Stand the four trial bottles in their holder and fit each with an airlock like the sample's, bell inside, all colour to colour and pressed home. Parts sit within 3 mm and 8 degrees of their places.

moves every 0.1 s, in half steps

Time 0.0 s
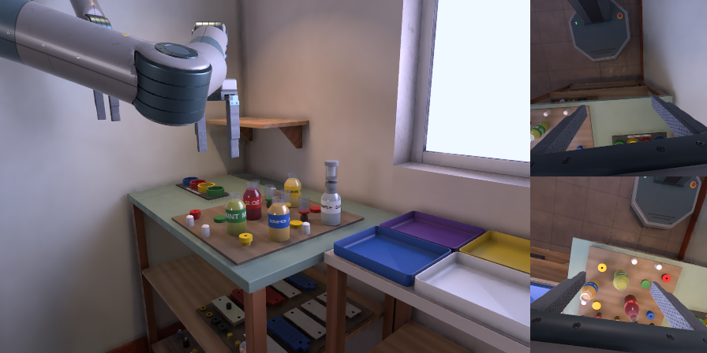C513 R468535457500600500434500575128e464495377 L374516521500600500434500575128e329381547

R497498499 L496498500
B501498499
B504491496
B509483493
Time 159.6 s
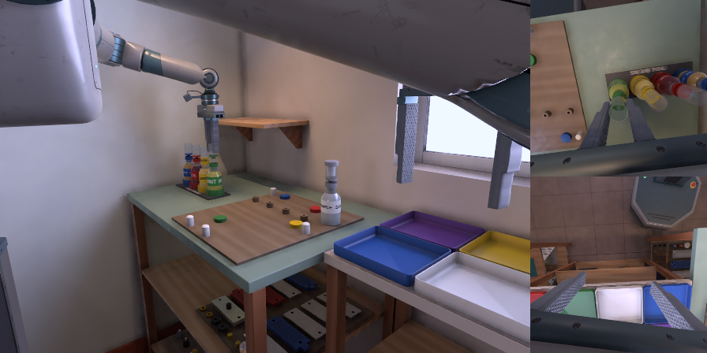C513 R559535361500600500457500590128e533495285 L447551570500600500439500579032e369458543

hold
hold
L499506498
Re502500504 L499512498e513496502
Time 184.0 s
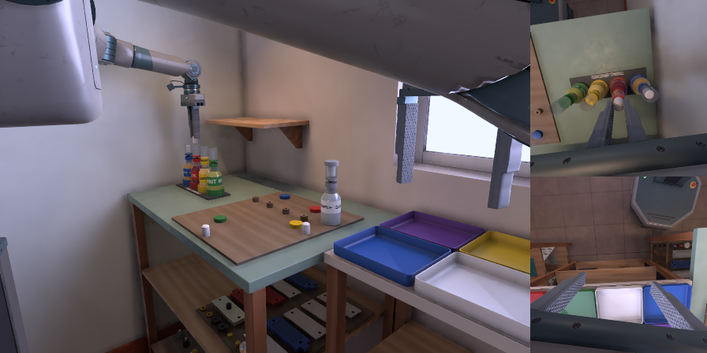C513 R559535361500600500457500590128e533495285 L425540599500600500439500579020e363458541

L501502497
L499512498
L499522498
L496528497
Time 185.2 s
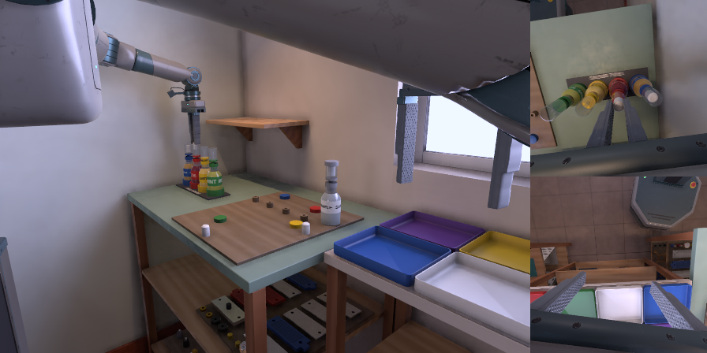C513 R559535361500600500457500590128e533495285 L425547599500600500439500579020e364459542

hold
hold
hold
hold
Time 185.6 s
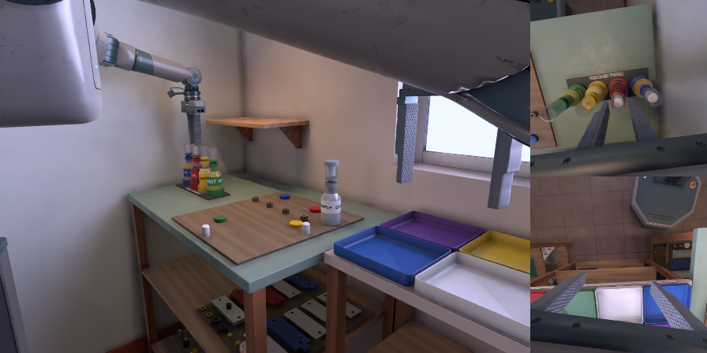C513 R559535361500600500457500590128e533495285 L425547599500600500439500579037e364459542

hold
L504474482
L508454461
L516458430
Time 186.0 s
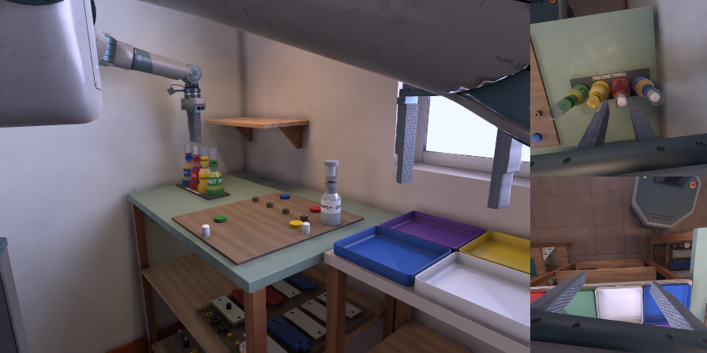C513 R559535361500600500457500590128e533495285 L425543596500600500439500579037e363458541

L521480402
L526504381
L531518369
L533528364
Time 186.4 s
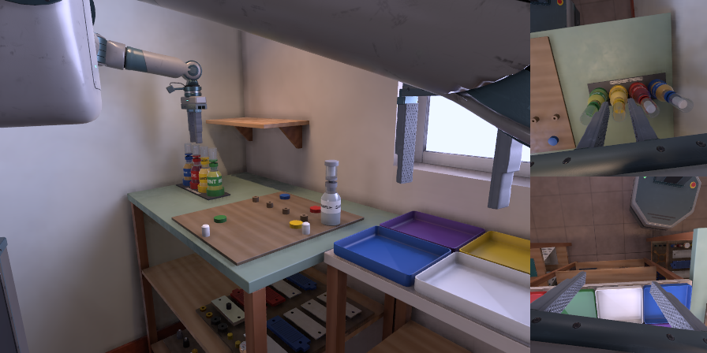C513 R558535361500600500457500590128e533495285 L429543580500600501439499579037e356459539

L531534360497500499504
L529538357
L526540356497500499497
L528540355
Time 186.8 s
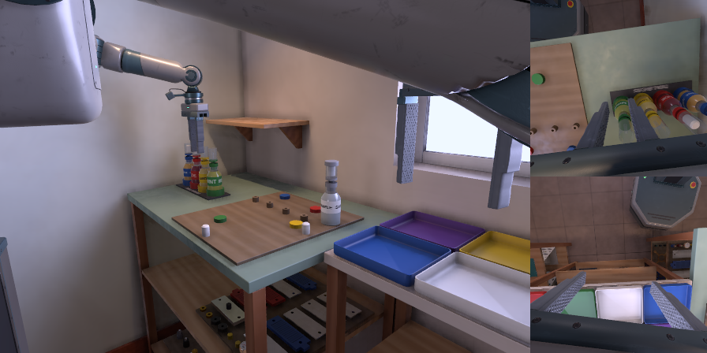C513 R559535361500600500457500590128e533495285 L435550556500600501439499579038e354460539

L528540355
L527542358
Re501500502 L527544362e553502517
L529540361
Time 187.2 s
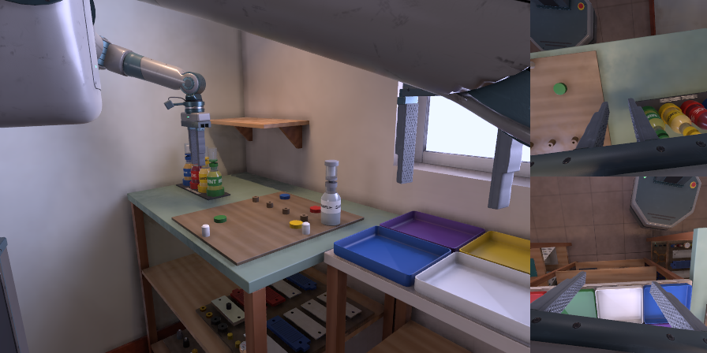C513 R559535361500600500457500590128e533495285 L440557533500600501439499579038e359461540

L529534361499500498504
L527536358
L524540357
L529542357498502501497e624520519
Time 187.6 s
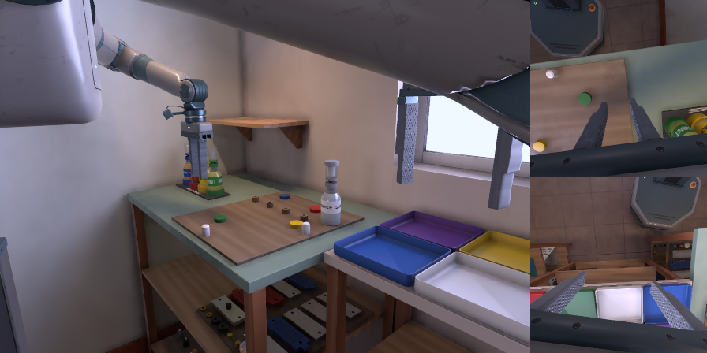C513 R559535361500600500457500590128e533495285 L444563511500600501439499579042e372462544

L530542356e639530513
L537544355e656538506
L536548353499500498500e663554493
L536550353e664564483
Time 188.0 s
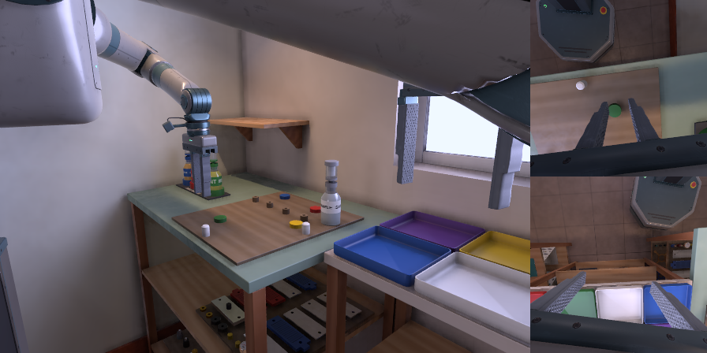C513 R559535361500600500457500590128e533495285 L450571488500600501439499579039e396468545

L530550356e659574470
L527546374497500499504e639570463
L520538398
L512526434
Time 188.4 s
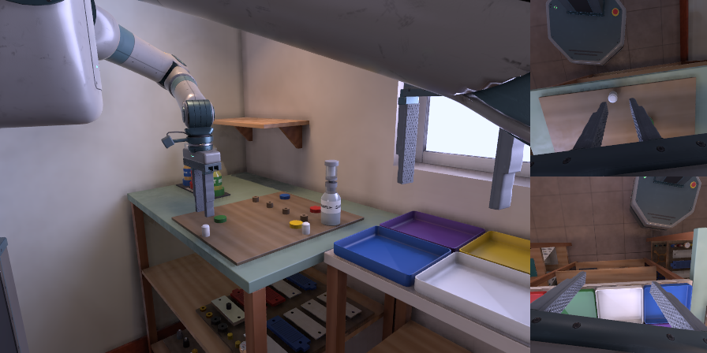C513 R559535361500600500457500590128e533495285 L455579468500600501439499579043e420479540

L504514466499500498497
hold
L498500496
hold
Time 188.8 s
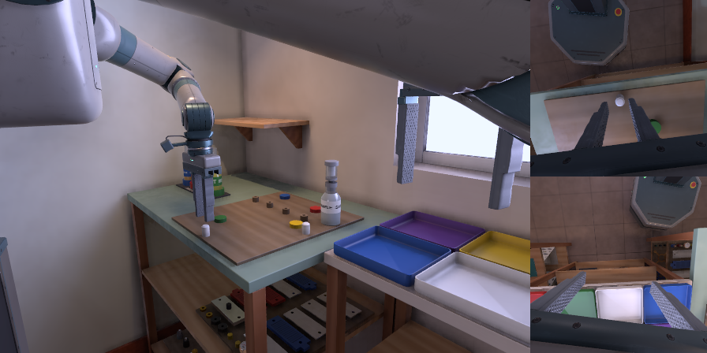C513 R559535361500600500457500590128e533495285 L455580466500600500439500579040e424482538

hold
hold
hold
hold
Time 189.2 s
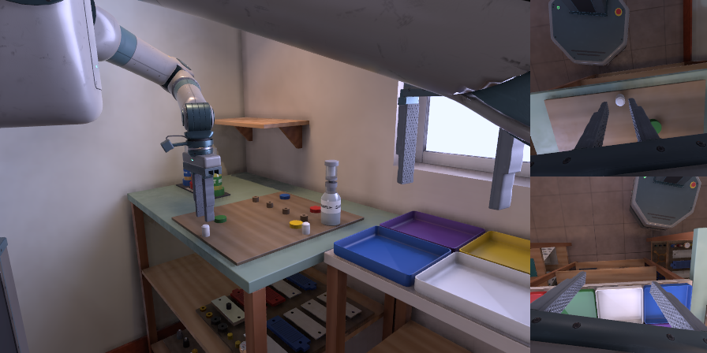C513 R559535361500600500457500590128e533495285 L455580466500600500439500579040e424482538

hold
L496500502
hold
L496500502
